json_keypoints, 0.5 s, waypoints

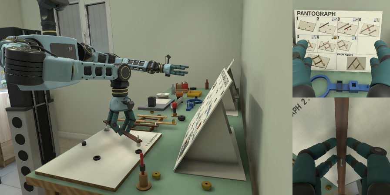R 430 -167 49, -2 -1 -100, -69 -72 2, 12, tips 19 -13 130, 19 15 131, -19 14 131, -19 -13 131. L 646 464 215, 98 -14 -12, -14 -99 0, 112, tips 19 66 131, 19 -66 131, -19 -66 131, -19 66 131. Base. Camera 701 -894 326, -22 95 -20, 98 21 -5
{"right": {"points": [432.9, -165.5, 168.5, 441.2, -155.5, 48.2, 419.4, -178.3, 48.9], "thumb": [18.6, -13.1, 130.4], "index": [18.6, 14.7, 130.9], "middle": [-18.6, 14.4, 131.2], "ring": [-18.6, -13.4, 130.8]}, "left": {"points": [527.7, 480.5, 230.1, 636.5, 398.7, 215.3, 654.8, 529.1, 215.0], "thumb": [18.6, 66.1, 131.0], "index": [18.6, -66.1, 131.0], "middle": [-18.6, -66.1, 131.0], "ring": [-18.6, 66.1, 131.0]}, "base": [0.0, 0.0, 0.000]}

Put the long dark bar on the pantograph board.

{"right": {"points": [433.0, -163.7, 162.4, 437.3, -157.9, 42.2, 423.5, -172.3, 42.7], "thumb": [18.6, 2.9, 123.4], "index": [18.6, -13.6, 115.4], "middle": [-18.6, -13.9, 115.6], "ring": [-18.6, 13.6, 115.4]}, "left": {"points": [527.9, 480.4, 230.3, 636.6, 398.6, 215.4, 654.9, 529.1, 215.1]}}
